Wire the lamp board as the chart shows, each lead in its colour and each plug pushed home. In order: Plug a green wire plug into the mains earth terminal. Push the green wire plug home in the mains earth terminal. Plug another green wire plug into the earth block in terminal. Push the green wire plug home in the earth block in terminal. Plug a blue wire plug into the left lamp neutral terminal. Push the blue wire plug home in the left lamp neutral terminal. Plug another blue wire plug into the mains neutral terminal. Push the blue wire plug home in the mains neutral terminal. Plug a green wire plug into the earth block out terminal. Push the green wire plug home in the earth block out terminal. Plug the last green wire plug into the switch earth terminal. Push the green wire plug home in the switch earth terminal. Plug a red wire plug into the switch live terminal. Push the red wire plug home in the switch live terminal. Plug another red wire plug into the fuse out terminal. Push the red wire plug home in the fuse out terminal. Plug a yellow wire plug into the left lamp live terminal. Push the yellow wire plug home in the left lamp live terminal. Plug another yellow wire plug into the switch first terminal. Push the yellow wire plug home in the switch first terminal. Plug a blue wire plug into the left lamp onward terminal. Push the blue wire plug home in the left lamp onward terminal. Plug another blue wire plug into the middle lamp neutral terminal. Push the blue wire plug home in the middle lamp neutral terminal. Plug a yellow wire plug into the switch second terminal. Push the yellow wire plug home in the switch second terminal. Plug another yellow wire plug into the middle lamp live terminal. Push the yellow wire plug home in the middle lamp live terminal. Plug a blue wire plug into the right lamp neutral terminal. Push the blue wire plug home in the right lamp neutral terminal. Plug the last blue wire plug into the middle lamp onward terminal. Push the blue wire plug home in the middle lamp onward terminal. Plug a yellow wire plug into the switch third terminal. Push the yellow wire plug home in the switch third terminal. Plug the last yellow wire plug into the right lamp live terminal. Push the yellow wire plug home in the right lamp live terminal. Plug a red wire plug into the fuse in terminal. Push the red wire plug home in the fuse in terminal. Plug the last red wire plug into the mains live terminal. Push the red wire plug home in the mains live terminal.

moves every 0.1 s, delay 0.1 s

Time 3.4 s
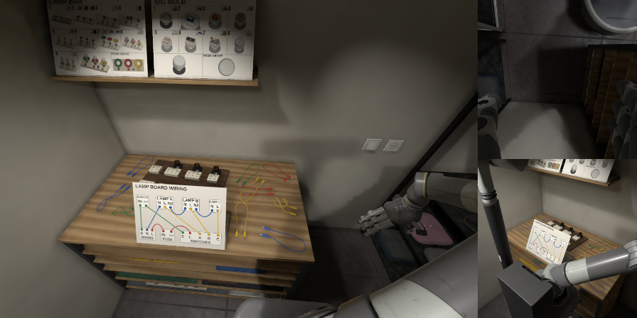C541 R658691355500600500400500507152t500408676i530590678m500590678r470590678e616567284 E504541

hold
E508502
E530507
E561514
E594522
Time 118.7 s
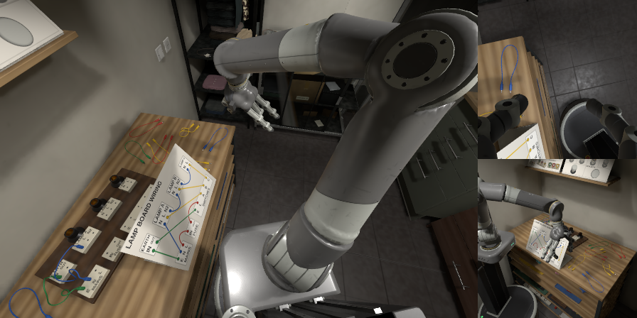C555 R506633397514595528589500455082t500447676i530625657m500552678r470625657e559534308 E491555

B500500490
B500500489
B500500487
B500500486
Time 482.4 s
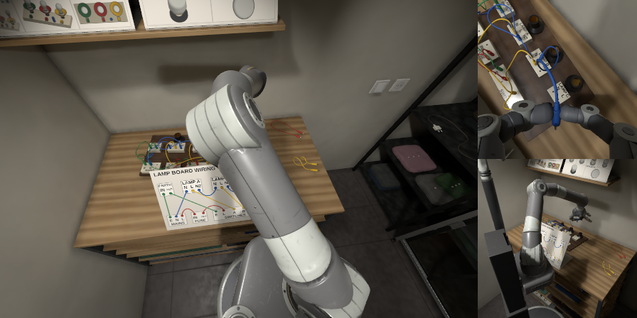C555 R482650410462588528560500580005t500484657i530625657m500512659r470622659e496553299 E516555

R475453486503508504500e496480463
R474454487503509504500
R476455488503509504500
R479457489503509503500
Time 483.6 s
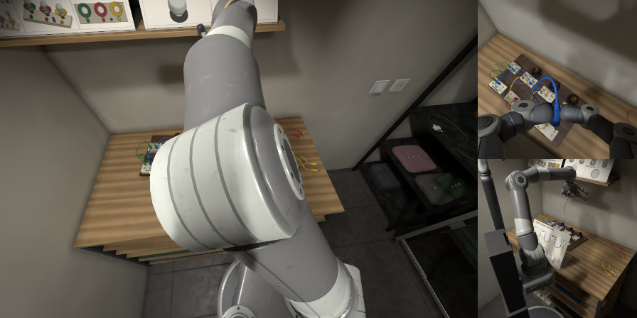C555 R476598402463579549580500560005t500484657i530625657m500512659r470622659e500537270 E516555

R555499500498496499500e525490510
R557501501497495498500e523493514
R555502501497495498500e522495515
R553502501497495498500e519497516
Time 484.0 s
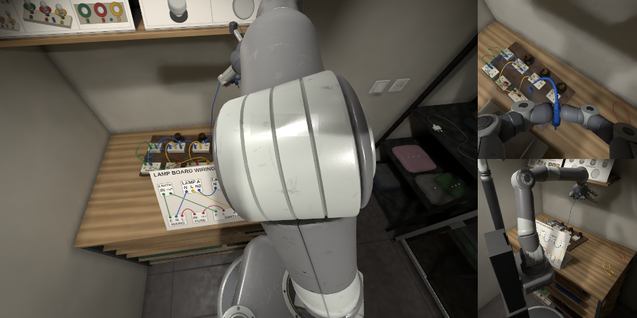C555 R500598402462581544576500565005t500484657i530625657m500512659r470622659e511532273 E516555

R550503500498496498500e516499516
R545505500498496498500
R544508500498496498500
R546510501498497498500
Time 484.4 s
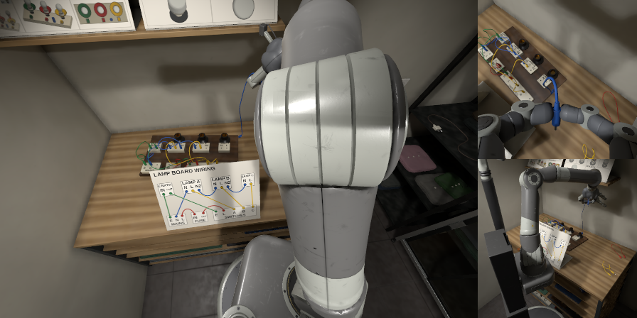C555 R521600402462584539571500570005t500484657i530625657m500512659r470622659e519531280 E516555

R540515501499498499500
R531519501
R520525500500499500500
R514529500501498500500e500506514
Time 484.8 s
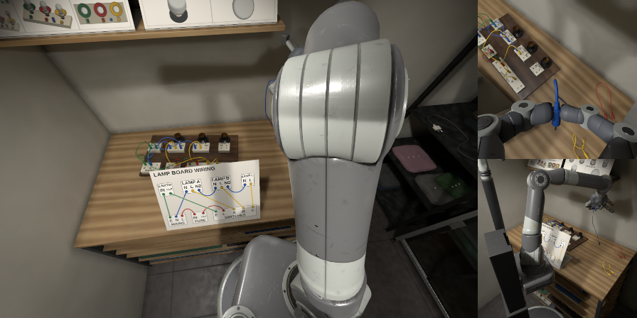C555 R537607403461585537569500572005t500484657i530625657m500512659r470622659e524533287 E516555

R509530500501498500500e498507513
R505530500501498501500e499506511
R502534500e498507513
R499536501501499501500e497508513
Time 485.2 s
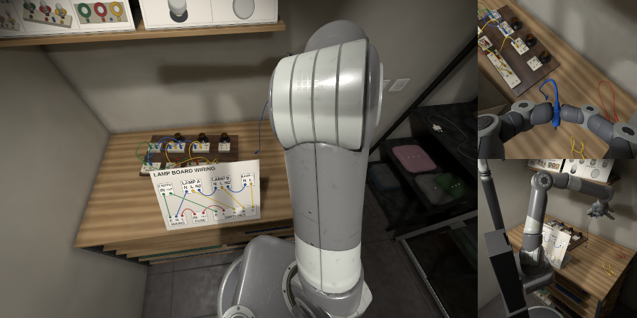C555 R540621403459584536567500575005t500484657i530625657m500512659r470622659e524535293 E516555

R493533502501498501500e496508512
R488529502501498501500e495508511
R480531503502498502500e492509511
R472535505503497503500e491511513
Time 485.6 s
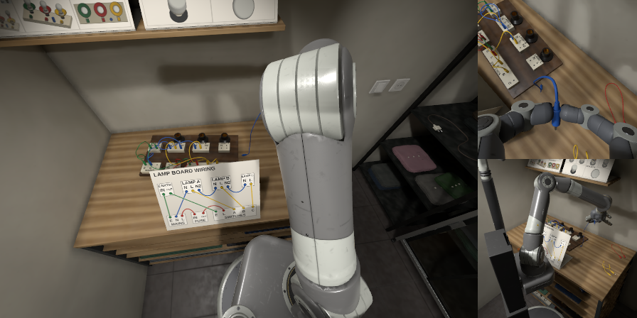C555 R536635404456582536564501577005t500484657i530625657m500512659r470622659e522539299 E516555

R467538506504495504500e491513515
R465540506504495505500e491516518
R464539506504495505500e492518520
R463539506504494505500e492520521
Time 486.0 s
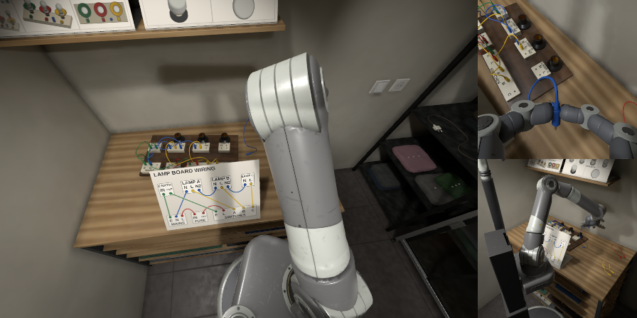C555 R519655407447577536557501582005t500484657i530625657m500512659r470622659e517547308 E516555

R462537508505494506500e492523522
R461534509505494507500e492525522
R458531509504493506500
R455529509504493506500
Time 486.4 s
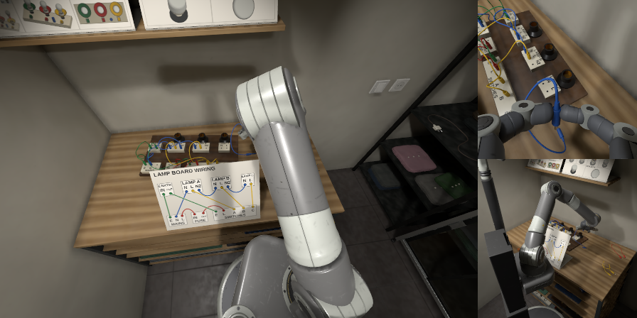C555 R504669410438570535549500587005t500484657i530625657m500512659r470622659e514555316 E516555

R454528510503494506500
R454528510503495506500
R454527510503495506500e486531515
R456527509503496505500
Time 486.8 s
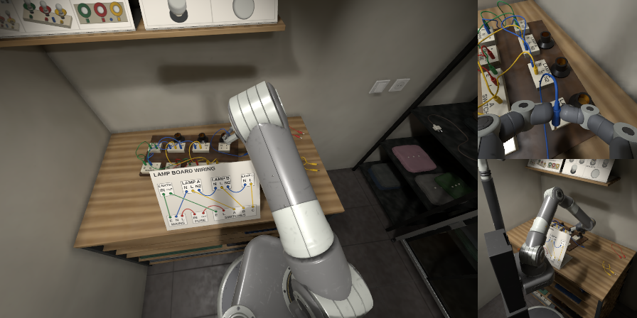C555 R481683415428562531540501592005t500484657i530625657m500512659r470622659e509571326 E516555

R464530508502497503500
R475532506501499502500
R488530504501500502500
R496525501501500501500
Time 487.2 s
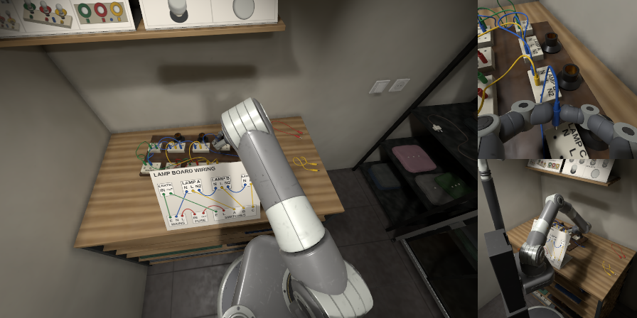C555 R470695417425560529537501593005t500484657i530625657m500512659r470622659e506581329 E516555

R501514500
R501504500
hold
hold
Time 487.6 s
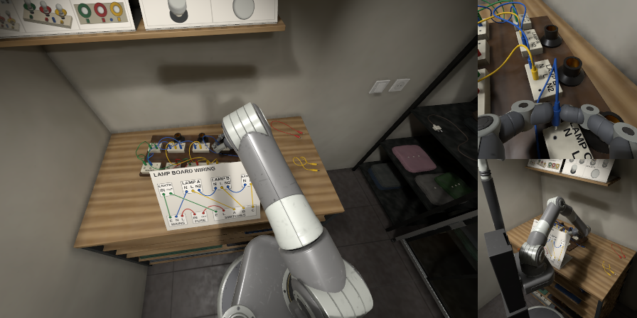C555 R470701417425559530537500593005t500484657i530625657m500512659r470622659e506586332 E516555

hold
hold
R504502499499500498500
R507504498499500496500
R505505498e495502498
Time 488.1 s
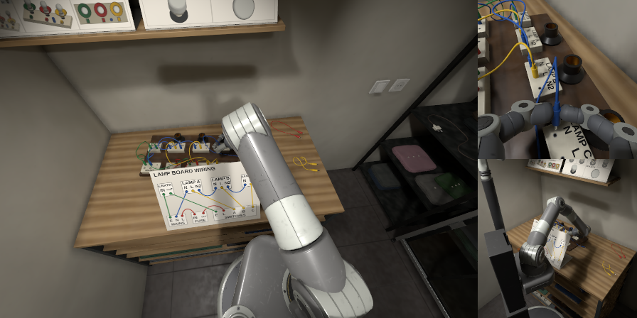C555 R471701417426561529537500593005t500484657i530625657m500512659r470622659e506586332 E516555

R501505499
R499504500
hold
hold
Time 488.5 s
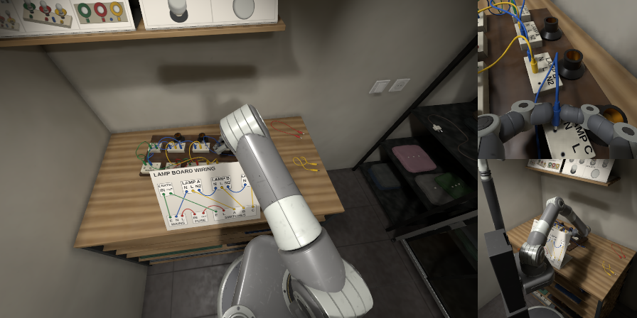C555 R471703417427562529537500593005t500484657i530625657m500512659r470622659e505587332 E516555

hold
hold
hold
hold
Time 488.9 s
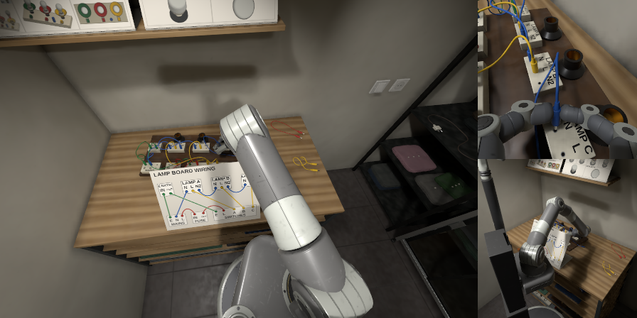C555 R471703417427562529537500593005t500484657i530625657m500512659r470622659e504587332 E516555

R500502500
R500505500
hold
hold
